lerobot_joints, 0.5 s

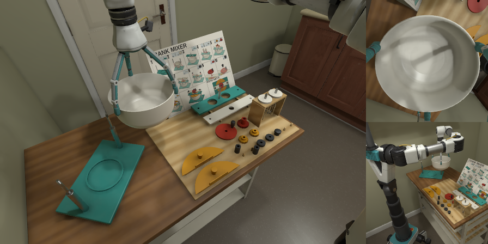R joints 94 49 -89 86 -88 95 71, 561 -235 274, 0 0 -100, -83 56 0, 175, tips 0 -103 194, 88 52 194, -89 53 194. Torso joints 490. Base. Camera 216 132 616, 35 -62 -70, -89 -45 -5
{"j1.pos": 94.1, "j2.pos": 48.9, "j3.pos": -88.6, "j4.pos": 86.5, "j5.pos": -88.2, "j6.pos": 94.6, "j7.pos": 71.5, "grip.pos": 100, "thumb_x.pos": 0.0, "thumb_y.pos": -103.4, "thumb_z.pos": 193.9, "index_x.pos": 88.3, "index_y.pos": 51.9, "index_z.pos": 194.1, "middle_x.pos": -89.3, "middle_y.pos": 52.6, "middle_z.pos": 194.0, "t1.pos": 489.5, "forward.pos": 0.0, "left.pos": 0.0, "turn_left.pos": 0.0}

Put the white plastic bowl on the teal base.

{"j1.pos": 96.7, "j2.pos": 30.4, "j3.pos": -87.2, "j4.pos": 70.4, "j5.pos": -87.2, "j6.pos": 97.6, "j7.pos": 74.2, "grip.pos": 100, "thumb_x.pos": 0.0, "thumb_y.pos": -83.3, "thumb_z.pos": 200.0, "index_x.pos": 65.0, "index_y.pos": 37.5, "index_z.pos": 201.9, "middle_x.pos": -64.1, "middle_y.pos": 36.5, "middle_z.pos": 202.8, "t1.pos": 489.6, "forward.pos": 0.1, "left.pos": -0.2, "turn_left.pos": 0.0}
